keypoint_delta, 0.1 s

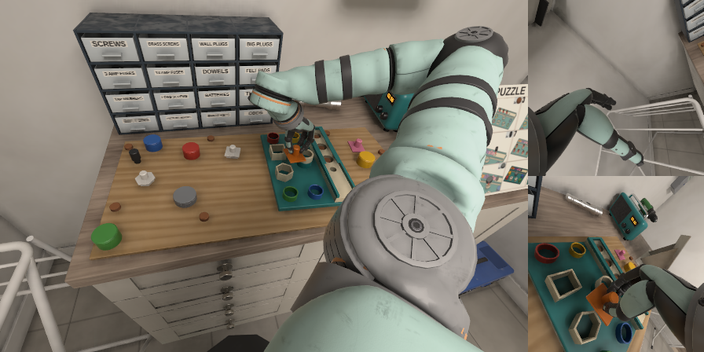R 113 386 480, 0 100 0, 88 0 47, 12, tips 13 26 104, 21 51 105, 5 51 105. L -469 120 31, 0 100 0, 78 0 -62, 81, tips 13 10 103, 18 -89 104, 3 -90 105. Base. Head -52 42. Camera 489, 5 72 70, 100 -8 0

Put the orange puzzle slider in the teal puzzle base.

R550501490511501506490501492t501515495i498492497m500492497 L500500500500500500500500500 B500500500 E501500
